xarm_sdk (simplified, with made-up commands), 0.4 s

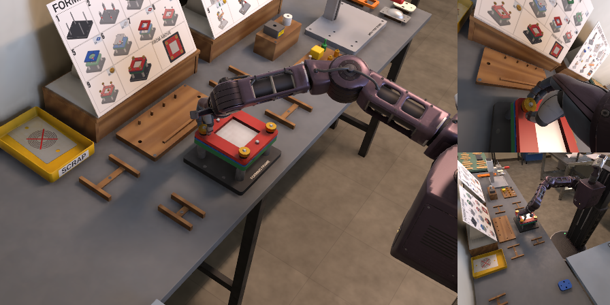R 656 -36 114, 0 -1 -100, 80 -60 1, 19, tips 7 23 104, 21 55 105, 5 54 105, -9 35 47, -18 35 43. Base. Camera 83 892 1080, 34 -64 -69, -82 -56 11
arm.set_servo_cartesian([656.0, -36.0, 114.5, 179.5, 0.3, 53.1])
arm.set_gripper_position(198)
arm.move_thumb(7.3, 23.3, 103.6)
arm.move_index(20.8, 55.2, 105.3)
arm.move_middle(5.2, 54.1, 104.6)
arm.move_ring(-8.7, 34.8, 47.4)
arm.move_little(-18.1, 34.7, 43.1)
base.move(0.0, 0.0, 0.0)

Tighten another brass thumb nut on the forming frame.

arm.set_servo_cartesian([656.1, -35.0, 114.5, 179.8, 0.3, 53.2])
arm.set_gripper_position(233)
arm.move_thumb(7.7, 20.8, 103.7)
arm.move_index(20.7, 57.7, 105.4)
arm.move_middle(5.5, 57.2, 104.6)
arm.move_ring(-8.9, 35.0, 47.2)
arm.move_little(-17.6, 33.9, 43.6)
